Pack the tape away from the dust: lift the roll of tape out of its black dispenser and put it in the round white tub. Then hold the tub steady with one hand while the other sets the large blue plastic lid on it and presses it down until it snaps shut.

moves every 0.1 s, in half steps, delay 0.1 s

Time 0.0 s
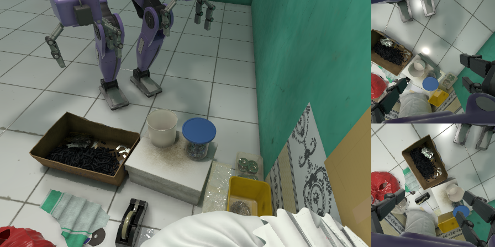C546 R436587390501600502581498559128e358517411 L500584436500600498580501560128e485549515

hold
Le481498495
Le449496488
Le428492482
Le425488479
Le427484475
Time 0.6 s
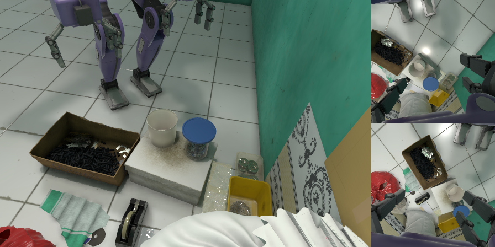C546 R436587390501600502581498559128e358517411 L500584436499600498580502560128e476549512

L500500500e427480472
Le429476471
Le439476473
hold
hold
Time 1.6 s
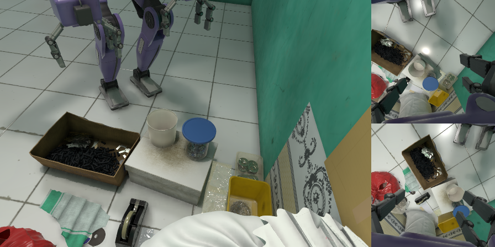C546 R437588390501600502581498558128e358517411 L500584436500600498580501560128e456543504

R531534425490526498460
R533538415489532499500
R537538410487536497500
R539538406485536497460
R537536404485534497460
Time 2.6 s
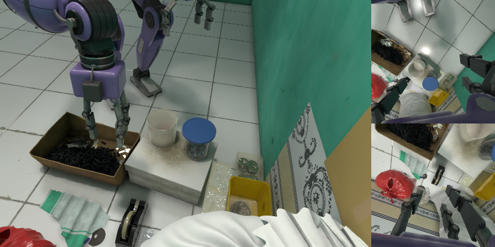C546 R457608343500598481600500499055e393530404 L500584436500600498580501560128e457543504

R533528431487526497500
R521516454492518499500
R510508474
R504502492496502498500
hold
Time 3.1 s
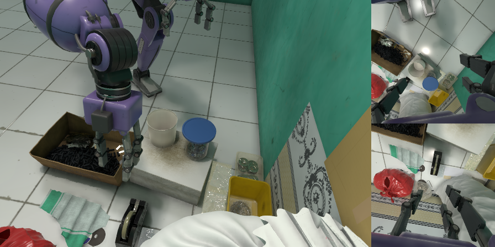C546 R465614329497597474598499481055e412528400 L500584436500600498580501560128e457543504

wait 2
R500500500
hold
L499502496498500501500
L495506488494502502500
L490508482491502505500e505502506
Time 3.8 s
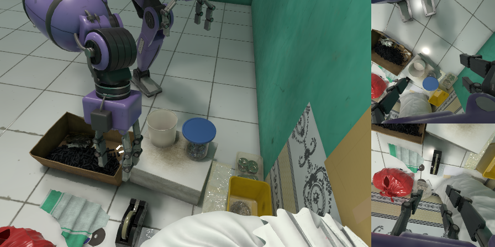C546 R464614329497596473598498481055e411529400 L500584435500600498580502560128e457543504

L485510476488504505500e512506511
L482512468485504507500e514508514
L474514462481504511500e518508516
L468516459479504515500e521508519
L461516457477504519500e522508521
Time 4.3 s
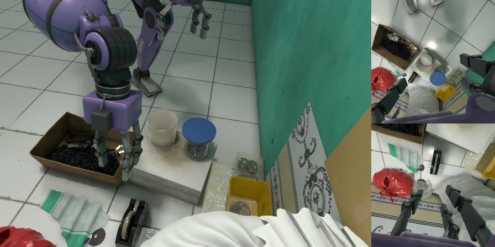C546 R464614329497596473598498481055e411529400 L495587428493599485581514557128e460544507

L453514456475502523500e526510525
L446510457473500527500e527510530
L440504459473498530500e530510533
L435500463475496536500e532510533
L432496468476494540500e537508535
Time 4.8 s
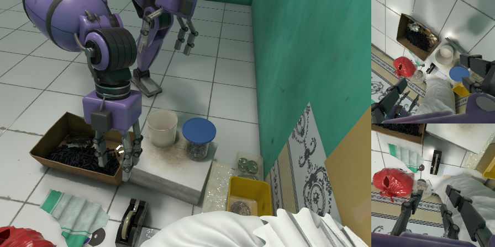C546 R464614329497596473598498481055e411529400 L482590416472589464575543549128e467547513

L433490475480490545500e538508536
L435484484484488550500e539506538
L443480490488486554500e540504539
L452476496490482557500e542502541
L463474499494478559500e543500540
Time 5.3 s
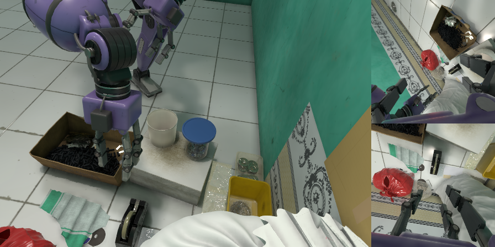C546 R464614329497596473598498481055e411529400 L465586410444563447544577545128e477548522

L475474505501476561500e543498540
L489476506507474562500e545498538
L505482506511472561500e543496537
L518488509516470560500e542494535
L529496510519470557500e539492535
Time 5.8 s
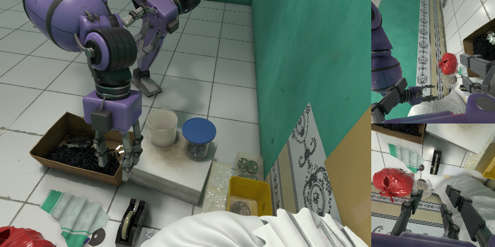C546 R464614329497596473598498481055e411529400 L462579410432529432485584552128e488548533

L542504510522470555500e537492532
L549512509525468552500e536490530
L554522512527468548500e534488529
L554530515526470544500e530488527
L555534517525472539500e528490524
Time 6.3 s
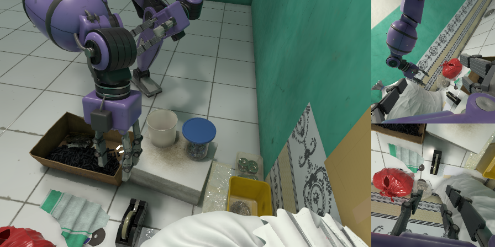C546 R464614329497596473598498481055e411529400 L475581412444514418433550554128e499545542

L554536518524474535500e525490521
L551536518523474531500e522490518
L547536519520478527500e520490517
L541534518519480523500e517492514
L533530514515484518500e513494513
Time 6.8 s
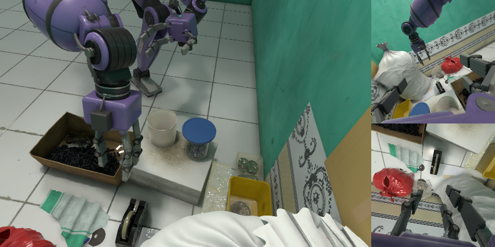C546 R464614329497596473598498481055e411529400 L490592417461517410410513542128e506543547

L526522512511488514500e509494508
L518516509508492509500e506496508
L509510505505496503500e504498505
L503504503503498500500e503498503
hold
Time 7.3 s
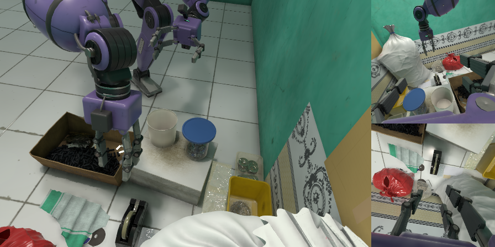C546 R464614330497596473598498481055e411529400 L496598421468522408405498532128e508541549

hold
hold
R500504500 L500502500
R497514503e500512500 L500510500e487512500
R497524503501500502500e498528504 L500522500e482524500
R497534503e499544506 L498532501501500502500e483534501
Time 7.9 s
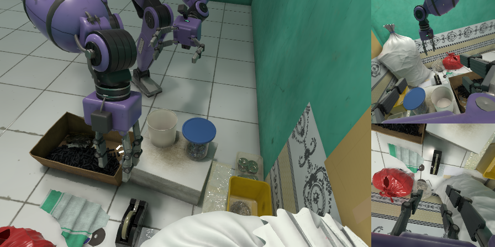C546 R464615330497596473598498481055e411530400 L496599421468522408405498532128e507542549

R501540502e501552507 L500538500e483542501
R498550501e502558506 L500548500e480546498
R498554501e504558507 L500552500e481548495
R500550500e502556506 L500550500e485546497
R500542500e500554503 L500544500e492544499
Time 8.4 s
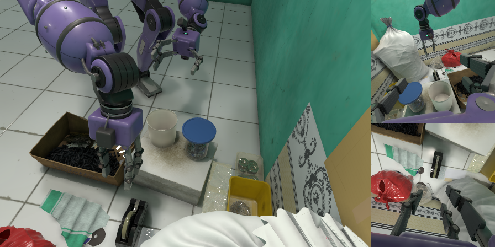C546 R464628330497597474598498481055e412544402 L496611421468523408405497532128e502554549

R500540500e498554501 L500540500e493542501
R500538500e497552500 L500536500e494542502
R500540500e497552500 L500538500e496542501
R500538500e497552500 L500540500e496542501
R502540499e500552500 L500540500e494542499
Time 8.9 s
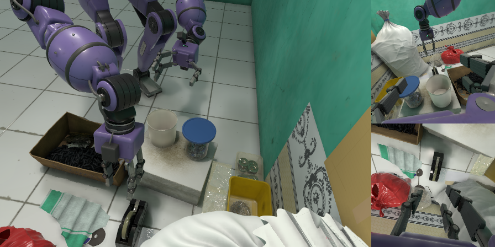C546 R464639330497596474598498481055e411559403 L496623421468523408405497532128e500565549

R500538497e500552500 L500538500e496540501
R502538499e500552500 L500540500e494540499
R500536500e498550501 L500538500e494540499
R500538500e500550503 L500536497e494538499
R500538500e501548502 L502536499e493538498
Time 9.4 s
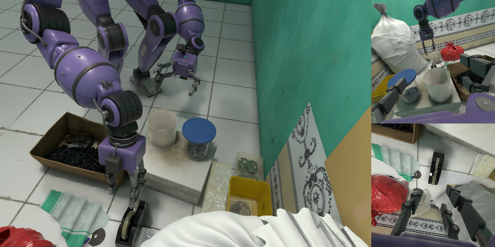C546 R464650330497596474598498481055e411573403 L496634421468523408405497532128e499577548

R502538499e501546502 L502538499e493538498
R502534499e501546502 L500536500e493536498
R500534500e501544504 L500536500e493536498
R502536499e504542505 L502538499e491534495
R502538499e505540506 L500538497e488534492
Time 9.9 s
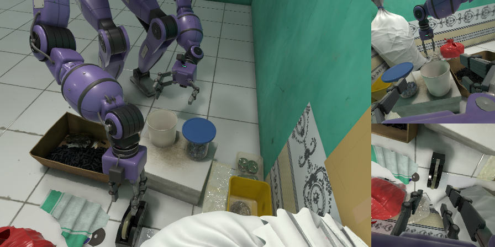C546 R464660330497596474598498481055e411586404 L496644421468523408405497532128e497587548

R502536499e506538508 L499536498e486532493
R499532498e506534508 L500532500e488528495
R500524500e505526509 L500526500e488522495
R501516502e506516511 L500516500e488512495
Re506508508
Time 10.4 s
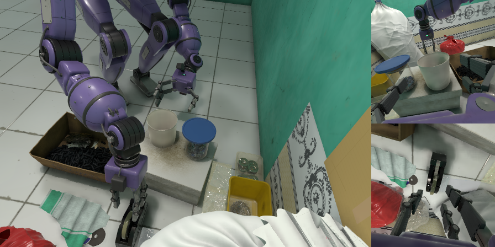C546 R464669330497596474598498481055e413595405 L496653420468523408405497532128e494595546

L500502500
L500502500
hold
hold
R499516496
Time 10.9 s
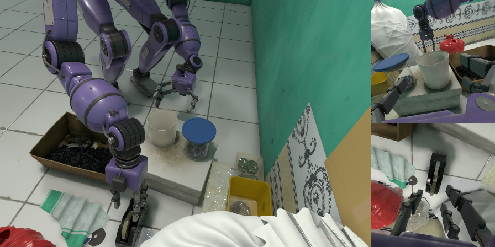C546 R464670330497596474598498481055e414596406 L496654421468523408405497532128e493596546

R499530493499500498500
R499536493
R499534493
R498536494
R496536495
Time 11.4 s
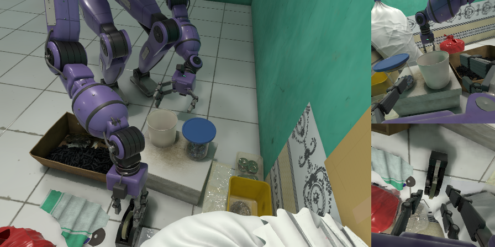C546 R464677328497596474598498481055e416596405 L496654421468523408405497532128e493596546

R498532494
R499528493
R499516496
hold
hold
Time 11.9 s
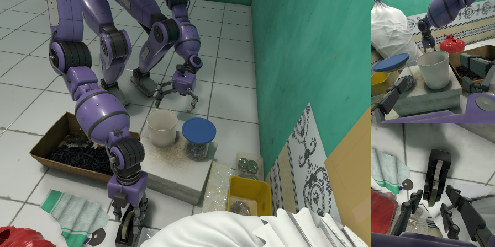C546 R463685327497596474598498481055e420595404 L496654421468523408405497532128e493596546

R500500500500500500460
R500502500500500500460
R502500499500498500460
hold
R500500500500500500460
